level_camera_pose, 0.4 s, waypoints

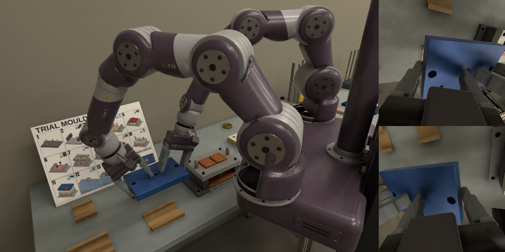R -82 491 690, -34 91 -22, 77 41 49, 73. L -183 493 624, 34 91 22, 77 -40 49, 73. Base. Camera 644, -2 44 90, 100 5 0
R480623422466591478577541549073 L454623406534591522577460549073 B500500500

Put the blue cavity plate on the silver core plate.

R478622422464591477576543549072 L456623406536591522577458548072 B499495500
